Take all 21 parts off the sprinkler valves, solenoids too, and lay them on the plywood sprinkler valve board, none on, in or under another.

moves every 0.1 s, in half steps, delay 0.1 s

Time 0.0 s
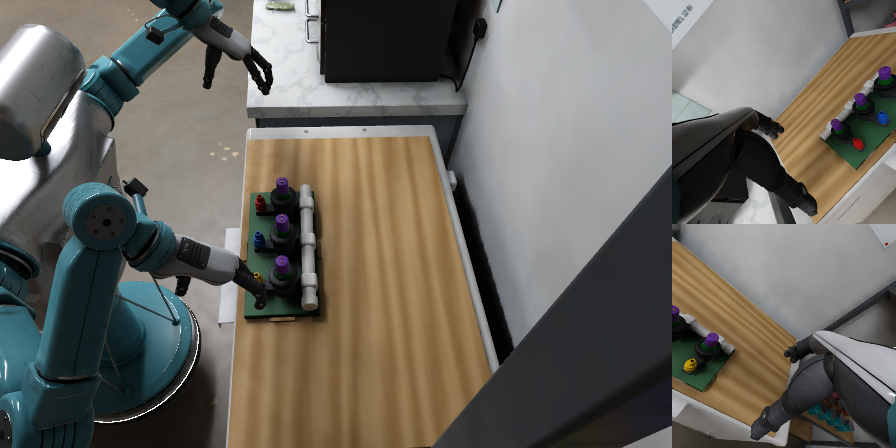C553 R468659333500600500600500493096t515488623i521606624m504606625e420660286 L461653445500600500400500507096t515512623i521394624m504394625e433647506

hold
R498494500 L498496500
R496482500e492482500 L496482500e494484500
R496468500500500498500e486464501 L496466500500500498500e490470499
R496454500e484454503 L494454500e490462497
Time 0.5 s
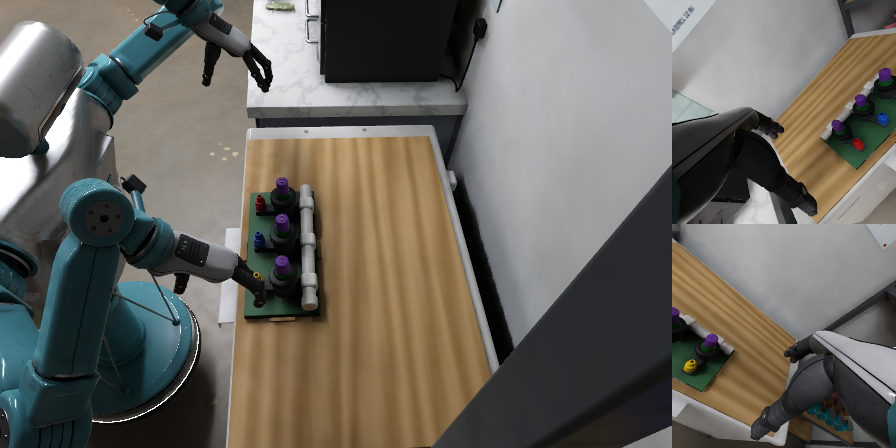C553 R468656333500600500600500493096t515488623i521606624m504606625e420658286 L461650445500600500400500507096t515512623i521394624m504394625e432645506

R498446500e486448507 L498448500e492458493
R500446500e484444507 L502446500e491454491
R500450500e484448505 L500450500e492458493
R500456500e484452503 L500458500e492462494
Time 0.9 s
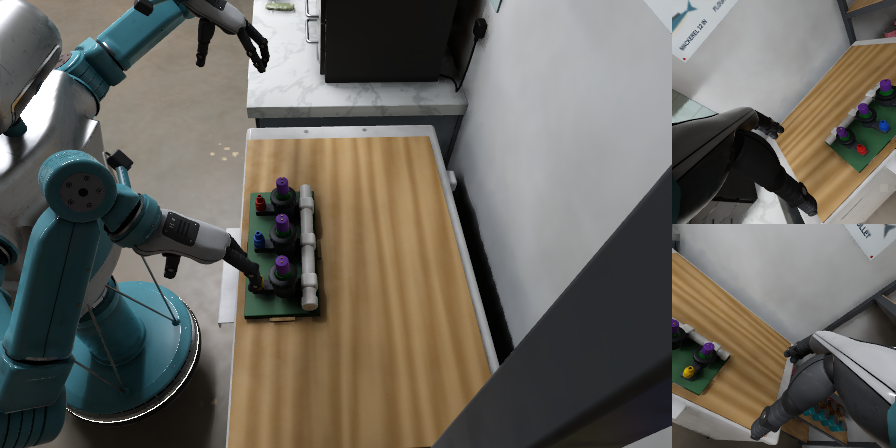C553 R467645333501600500600499493096t515488623i521606624m504606625e416647287 L460638445501600500400501507096t515512623i521394624m504394625e430636505

R502460500e486454503 L500460500e492462496
R502460500e486454503 L502458500e492460496
R500458500e486452503 L502456500e492460494
R500458500e488454505 L502458500e492462494
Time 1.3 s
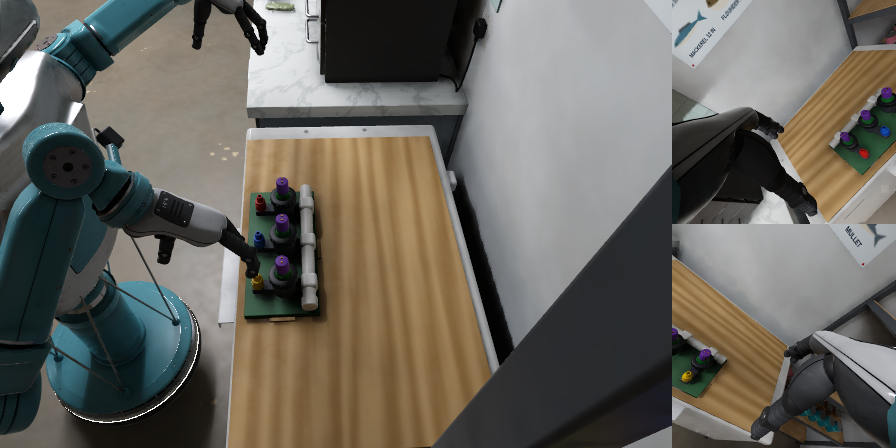C553 R467636333501600500600499493096t515488623i521606624m504606625e413637288 L461629445501600500400501507096t515512623i521394624m504394625e428627503

R502466500e490462505 L502466500e494468494
R504472500500500500500e492468502 L504474500e496476496
R504482500e492474500 L504482500500500502500e496480500
Re494484498 Le496486502
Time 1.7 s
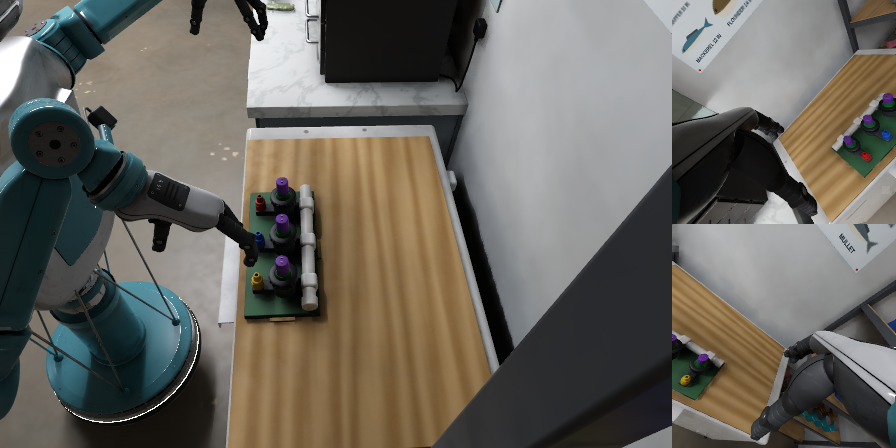C553 R468629333501600500600499493096t515488623i521606624m504606625e411628289 L461622445500600500400500507096t515512623i521394624m504394625e427621503

R502500500
R502502500500500502500 L502502500
hold
hold
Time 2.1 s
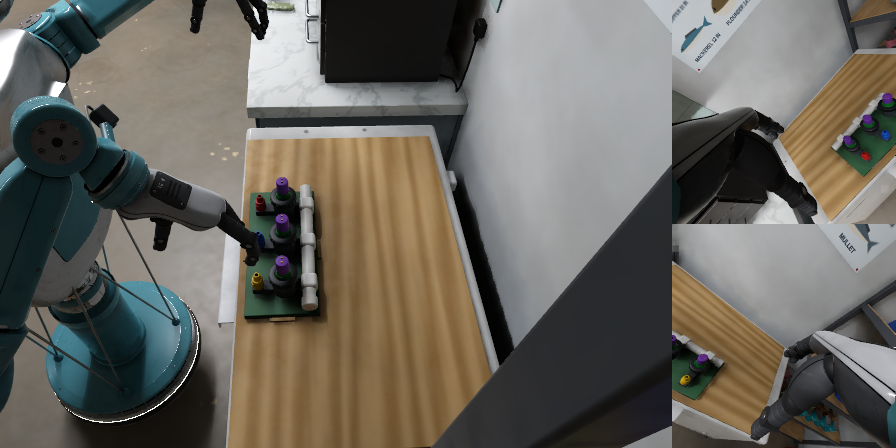C553 R468629333500600500600500493096t515488623i521606624m504606625e410626289 L462622445499600500400499507096t515512623i521394624m504394625e426619503

B501499501
B508493507
B520484517
B532476527
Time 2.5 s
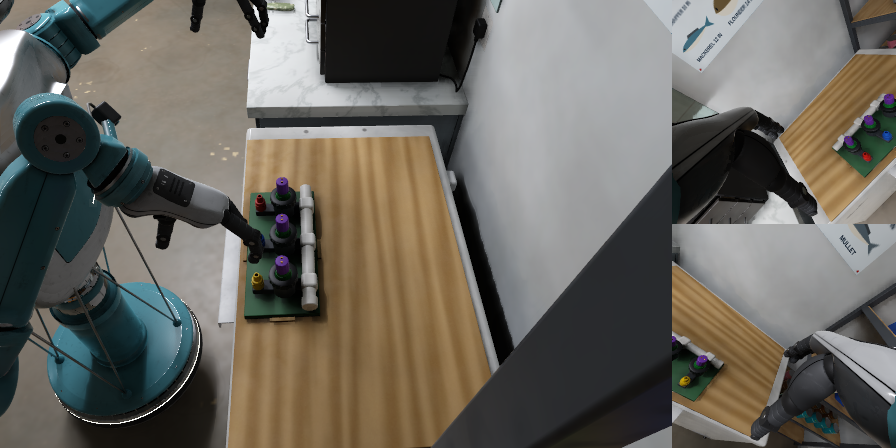C553 R471628333500600500600500494096t515488623i521606624m504606625e412626288 L462622445500600500400500505096t515512623i521394624m504394625e427619502

B538472532
B538472531
B531476526
B519485517
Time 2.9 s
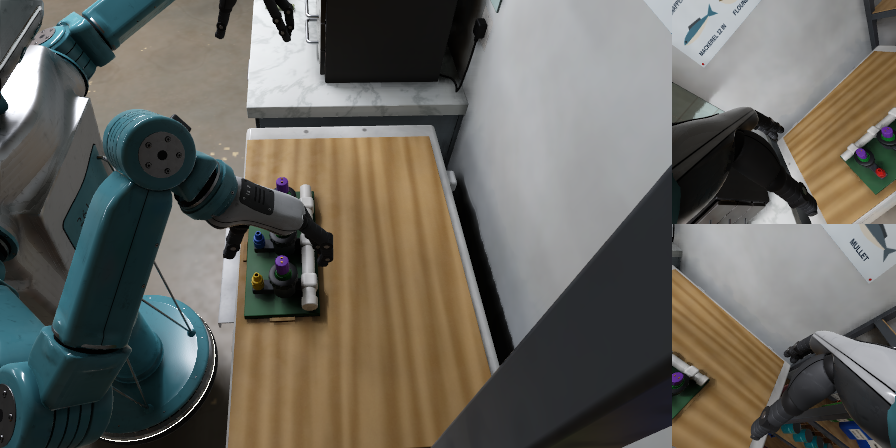C553 R493629331500600500600500503096t515488623i521606624m504606625e437626282 L475622443500600500400500496096t515512623i521394624m504394625e432619497

hold
hold
hold
hold
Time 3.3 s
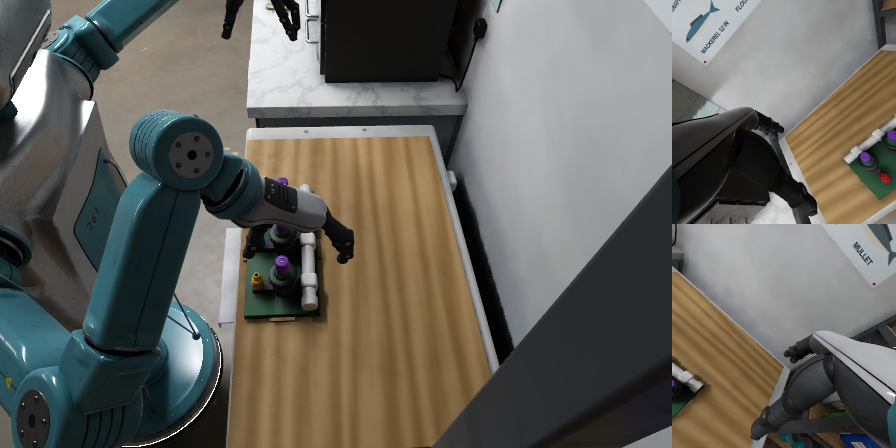C553 R497628332500600500600500505096t515488623i521606624m504606625e445626281 L476622443500600500400500494096t515512623i521394624m504394625e434619495

hold
hold
hold
hold
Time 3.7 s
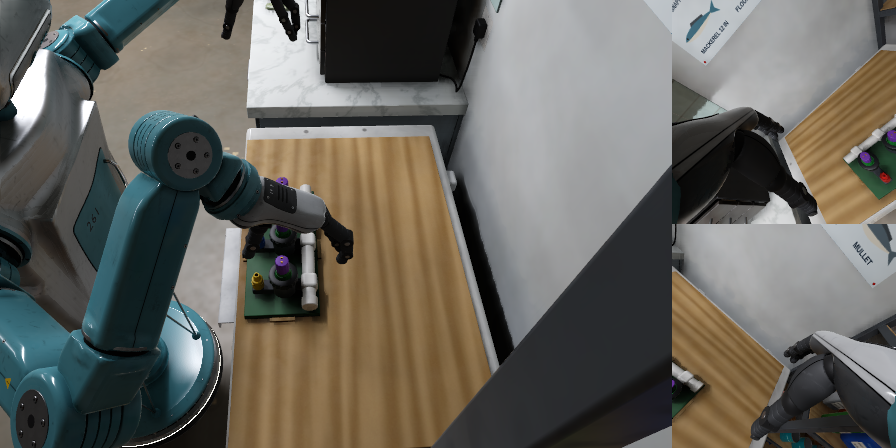C553 R497629332500600500600500505096t515488623i521606624m504606625e445626281 L476622443500600500400500494096t515512623i521394624m504394625e434619495

Li499500500m500510500
Li497500500m500534493
Li495500500m501554471
Li495500500m502548457
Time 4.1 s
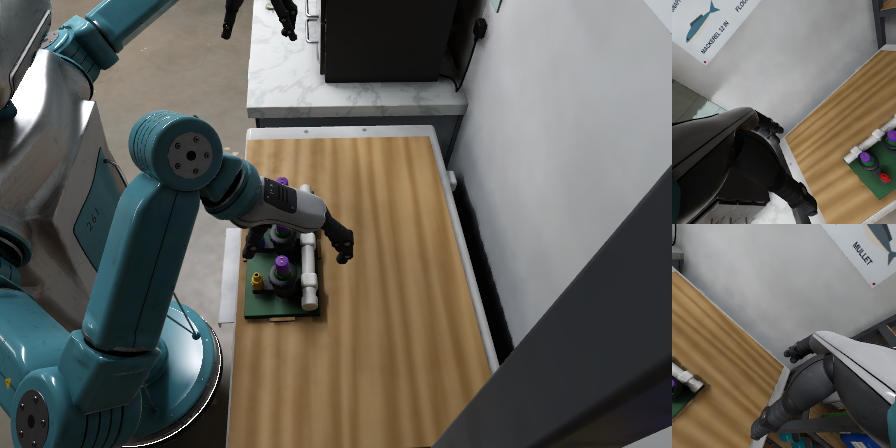C553 R497629332500600500600500505096t515488623i521606624m504606625e445626281 L476622443500600500400500494090t515512623i519394624m504419622e434619495

Lm503526462
hold
hold
Lm500500495
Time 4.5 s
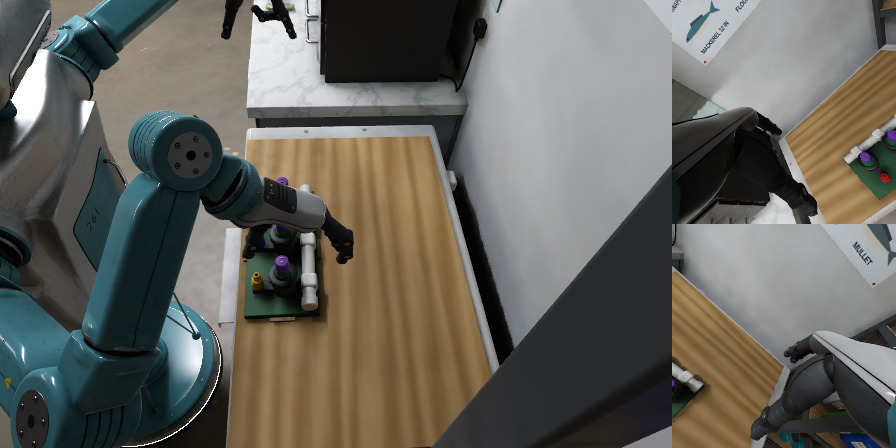C553 R497629332500600500600500505096t515488623i521606624m504606625e445626281 L476622443500600500400500494072t515512623i515395624m506457579e434619495

hold
Ri499500500m500493500
Ri497500500m500467494
Ri495500500m501445473
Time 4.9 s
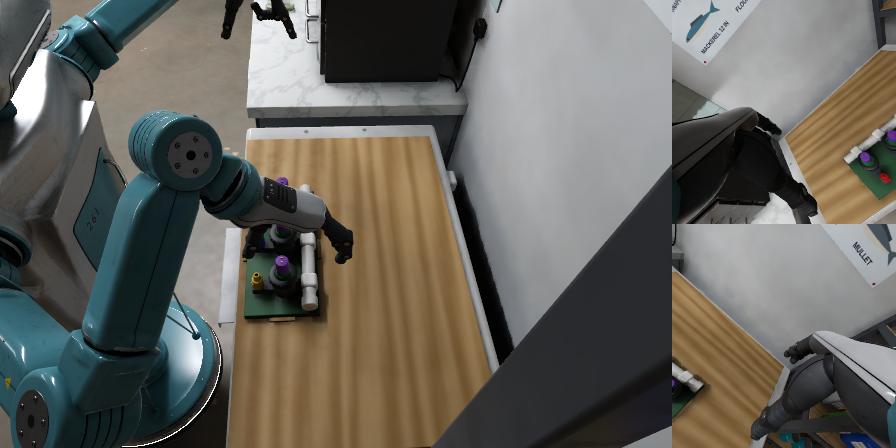C553 R497629332500600500600500505096t515488623i521606624m504601625e445626281 L476622443500600500400500494072t515512623i515395624m506456575e434619495

Ri495500500m502450457
Rm502473461
hold
hold
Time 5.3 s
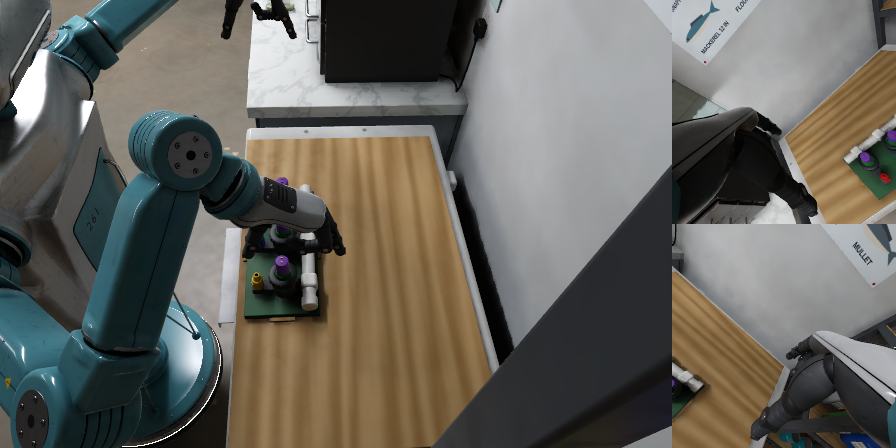C553 R497629332500600500600500505072t515488623i515605624m506544581e445626281 L476622443500600500400500494072t515512623i515395624m506456574e434619495

Rm500500495
hold
hold
hold
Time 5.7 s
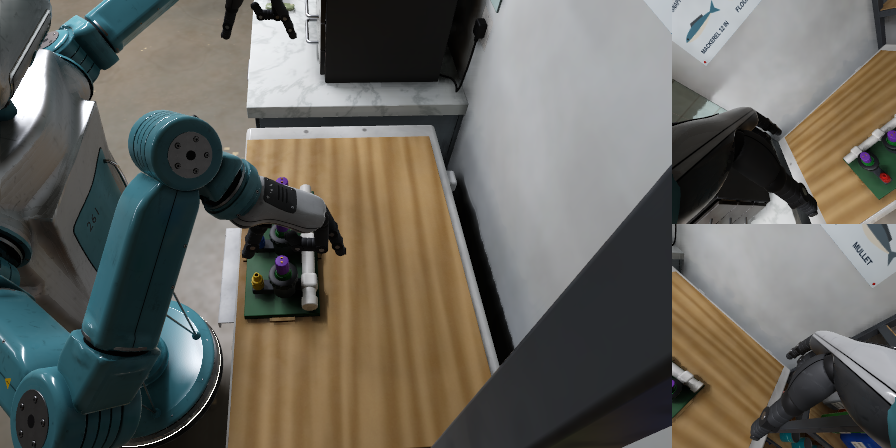C553 R497629332500600500600500505072t515488623i515605624m506544575e445626281 L476622443500600500400500494072t515512623i515395624m506456574e434619495

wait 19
R499502510500502500500t500504501i500491502 L500508504498500500500t500496501i500509502
R497504522t500509502i500485502e502490506 L497516508494498500500t500491502i500515502e482510523
R493508540500504500500t500512501i500484501e501476512 L495530514488498497500t500488501i500516501
R490510553500508500500t500513500i500489500e501464518 L493540518482496495500t500487500i500511500
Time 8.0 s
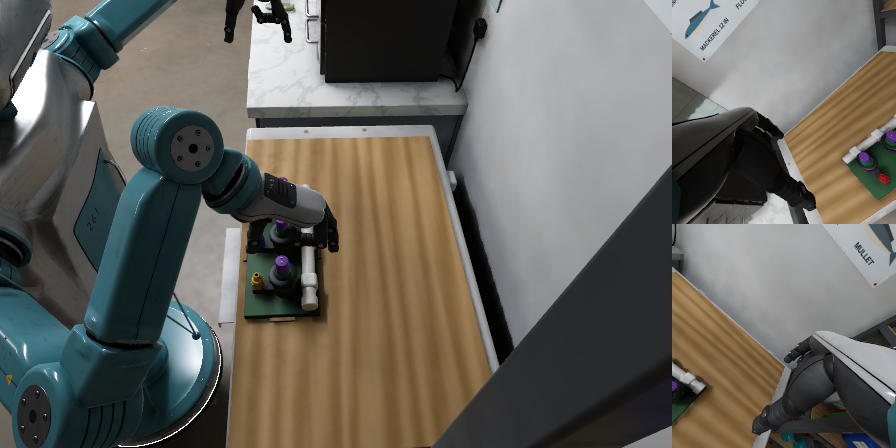C553 R497629335500600500600500504059t515494625i515593626m506544575e445625282 L476624444500600497400500493060t515506625i515407626m506456574e433620497

R487516571500510500500t500510500i500489500e504458528 L493554522476496494500t500490500i500511500
R484520585500512500500t500511500i500488500e507452541 L492566526472494494500t500489500i500512500
R484526597500514500500t500512500i500489500e512450557 L492578528470494494500t500488500i500511500
R483528603500516498500t500510500i500495500e517456571 L492582524468494494500t500490500i500505500
